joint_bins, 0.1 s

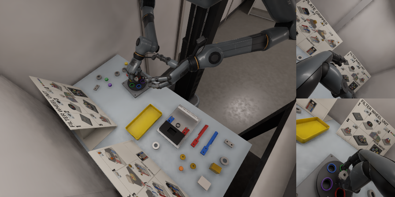R joints 2 23 -56 97 -20 -59 65, 444 -41 952, 2 1 -100, 100 6 2, 12, tips 17 25 124, 25 65 126, 6 44 75, -13 40 66. L joints -28 49 -18 131 -1 -9 135, 470 180 1231, 44 -89 -9, -84 -45 29, 96, tips 17 13 122, 29 -106 123, 6 -107 125, -18 -107 121. Torso joints 931. Camera 718 485 1643, -29 -44 -85, -77 64 -6

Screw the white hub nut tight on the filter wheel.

128 128 128 128 128 128 128 0 129 140 124 126 116 123 128 128 126 128 128 127 128 128 128 128 128 128 128 255 128 128 128 128 128 128 128 128 128 128 128 128 128
